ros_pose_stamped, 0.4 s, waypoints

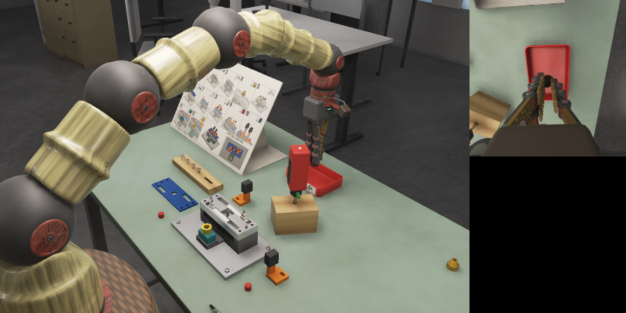R 830 55 93, -2 -1 -100, 99 -13 -2, 11. Camera -100 -562 735, 60 61 -51, 71 -70 0
pose: {position: {x: 0.8296, y: 0.0551, z: 0.0935}, orientation: {x: -0.751, y: -0.660, z: 0.011, w: 0.004}}
gripper: {position: 0.0114}

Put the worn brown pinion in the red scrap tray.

pose: {position: {x: 0.8332, y: 0.0552, z: 0.0780}, orientation: {x: -0.751, y: -0.660, z: 0.006, w: -0.001}}
gripper: {position: 0.0066}
